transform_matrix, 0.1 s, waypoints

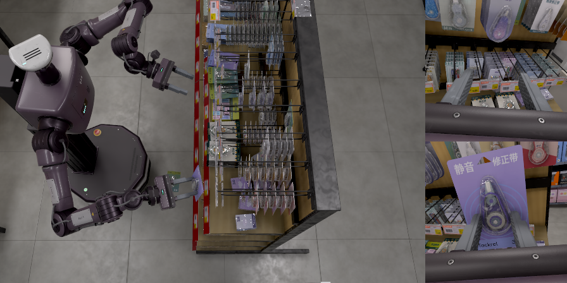R 613 -360 1215, 92 35 -18, 33 -94 -11, 40. L 559 24 1244, 95 -22 -23, -20 -97 10, 64. Base. Camera 689 -689 2490, -1 37 -93, 100 8 2
right matrix: 0.207 0.334 0.920 0.613 -0.045 -0.936 0.350 -0.360 0.977 -0.114 -0.179 1.215; gripper: 0.040
left matrix: 0.250 -0.201 0.947 0.559 0.044 -0.975 -0.218 0.024 0.967 0.097 -0.235 1.244; gripper: 0.064
base: 0.000 0.000 0.000

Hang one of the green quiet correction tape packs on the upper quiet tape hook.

right matrix: 0.199 0.330 0.923 0.614 -0.047 -0.937 0.345 -0.359 0.979 -0.112 -0.171 1.215; gripper: 0.033
left matrix: 0.536 -0.213 0.817 0.524 0.025 -0.963 -0.267 0.091 0.844 0.163 -0.511 1.214
